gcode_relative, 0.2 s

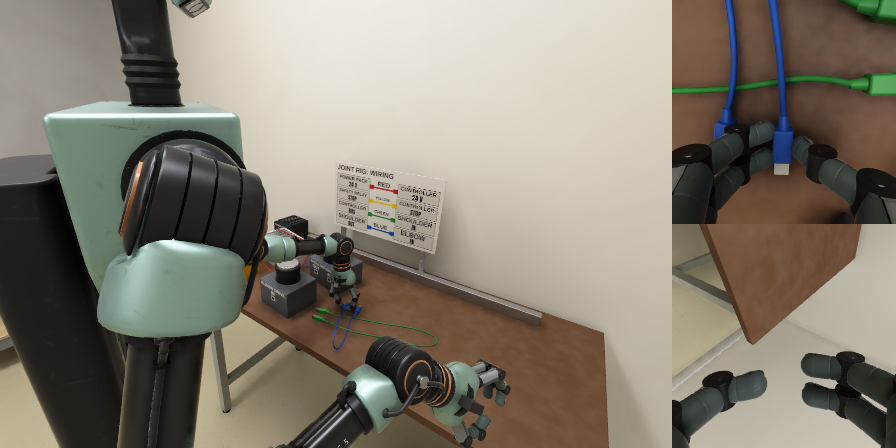R 471 -311 235, 78 -14 -61, 62 24 75, 23, tips 0 -20 129, 12 19 131, -12 20 131. L 532 302 18, 8 -8 -99, -67 73 -11, 11, tips 0 14 145, 12 -15 147, -12 -15 147. Base. Camera 58 -528 717, 42 82 -38, 89 -45 2

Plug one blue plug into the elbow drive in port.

T1 G91 G1 X0.1 Y-0.5 Z-0.2 A0.0 B0.0 C0.0 S22.9
T2 G91 G1 X0.9 Y-1.5 Z-2.0 A3.1 B2.7 C0.1 S0.0
